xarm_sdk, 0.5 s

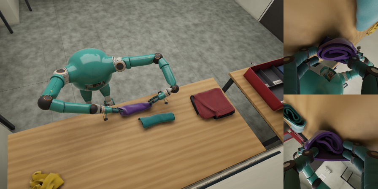R 452 116 842, 4 84 -55, -61 -41 -68, 51, tips 0 -35 146, 12 34 147, -12 33 147. L 464 376 842, -4 -84 -54, 56 -47 68, 51, tips 0 34 145, 12 -34 146, -12 -34 146. Base. Camera 1116 -74 2130, -48 27 -83, 37 92 8
right.set_servo_cartesian([451.8, 116.2, 841.8, -128.9, 29.4, -24.4])
right.set_gripper_position(347)
right.move_thumb(0.0, -35.1, 145.8)
right.move_index(11.5, 33.6, 146.7)
right.move_middle(-11.5, 33.3, 147.1)
left.set_servo_cartesian([464.2, 375.7, 841.7, 128.3, 29.5, 18.4])
left.set_gripper_position(342)
left.move_thumb(0.0, 34.3, 145.3)
left.move_index(11.5, -33.6, 146.3)
left.move_middle(-11.5, -33.5, 146.4)
base.move(0.0, 0.0, 0.0)

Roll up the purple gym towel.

right.set_servo_cartesian([452.3, 107.2, 843.6, -128.8, 29.4, -24.5])
right.set_gripper_position(351)
right.move_thumb(0.0, -35.5, 145.8)
right.move_index(11.5, 34.8, 146.7)
right.move_middle(-11.5, 33.0, 146.7)
left.set_servo_cartesian([464.6, 386.0, 842.3, 128.7, 29.1, 18.5])
left.set_gripper_position(363)
left.move_thumb(0.0, 34.6, 145.3)
left.move_index(11.5, -37.5, 147.1)
left.move_middle(-11.5, -33.7, 146.3)
